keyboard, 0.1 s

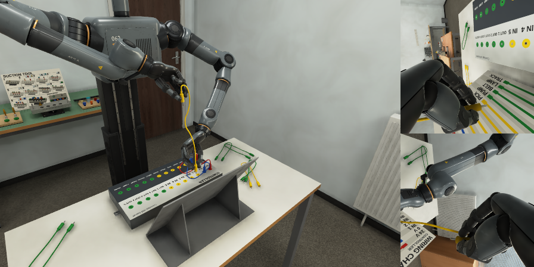R -63 270 790, 64 67 -39, 52 0 86, 5, tips 17 34 124, 24 55 125, 6 56 125, -14 42 57. L -14 563 795, 22 66 -72, 97 -6 24, 9, tips 17 -29 123, 24 -54 125, 6 -55 125, -13 -40 67. Base. Camera 763, 1 46 89, 100 -2 0

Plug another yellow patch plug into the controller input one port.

R> x5 L> x9 thumb 0 -4 0 index 0 -2 -1 middle 0 3 -1
